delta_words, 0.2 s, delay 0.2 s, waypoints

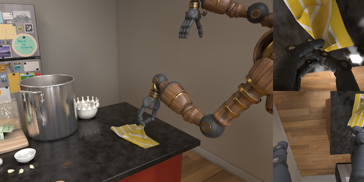R 324 53 1327, 0 100 0, -83 0 -56, 126, tips 0 -75 145, 23 74 147, 0 74 147, -23 74 147. L 38 484 1068, -34 94 -5, 94 34 -5, 0, tips 0 -2 141, 23 2 142, 0 -16 149, -23 0 142. Camera 1514, 0 28 96, 100 0 0

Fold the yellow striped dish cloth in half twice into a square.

R left 1 down 1 away 1 L left 1 down 1 away 1 tipaway 0t500490493i500501500m500519492r500501500
